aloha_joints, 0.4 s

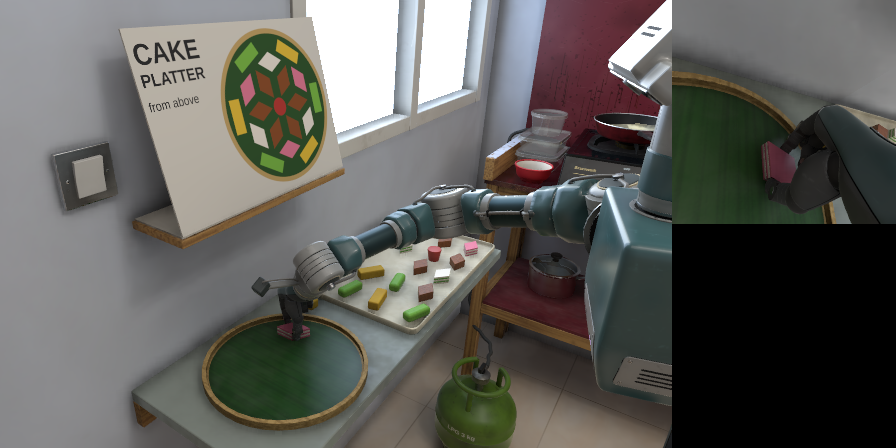R joints 70 30 -83 89 -144 95 -76, 618 -117 26, 0 0 -100, 71 -71 0, 18, tips 15 24 125, 15 70 125, 6 44 66, -10 41 60, -22 41 54. Torso joints 632. Base. Camera 238 673 666, 31 -85 -42, -94 -34 1
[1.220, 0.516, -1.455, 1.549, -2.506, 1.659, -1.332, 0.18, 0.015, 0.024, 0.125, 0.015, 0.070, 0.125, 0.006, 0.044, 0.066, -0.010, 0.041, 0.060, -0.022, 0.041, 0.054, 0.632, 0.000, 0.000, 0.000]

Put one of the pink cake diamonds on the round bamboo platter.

[1.220, 0.516, -1.454, 1.550, -2.505, 1.659, -1.332, 0.20, 0.015, 0.023, 0.125, 0.015, 0.071, 0.125, 0.006, 0.044, 0.066, -0.010, 0.041, 0.060, -0.021, 0.040, 0.054, 0.632, 0.000, 0.000, 0.000]
